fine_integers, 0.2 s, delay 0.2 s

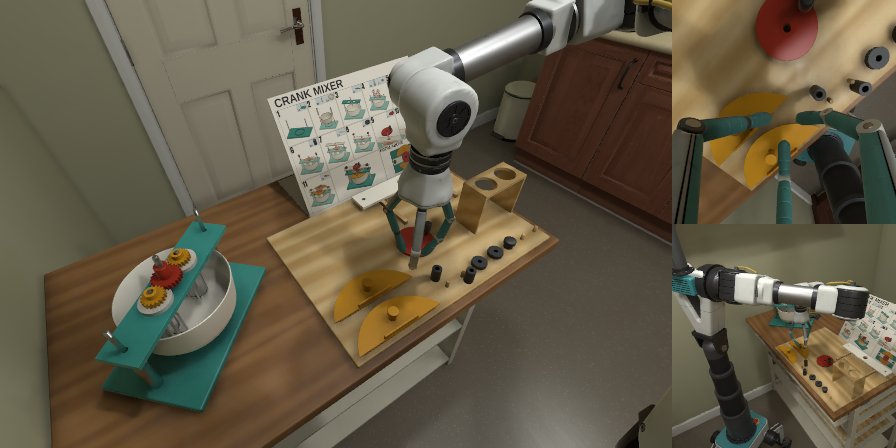R 305 -310 108, 1 0 -100, -96 28 -1, 32, tips 0 -23 199, 20 11 199, -19 11 199. Base. Camera 216 132 616, 35 -62 -70, -89 -45 -5
30498,-31047,10814,-18814,25100,-52,3247,0,-2306,19908,1951,1109,19923,-1929,1139,19929,0,0,0

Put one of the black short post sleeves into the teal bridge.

26056,-34853,6408,-18565,25273,-13,3257,0,-2311,19905,1922,1108,19920,-1932,1071,19922,14,2,3
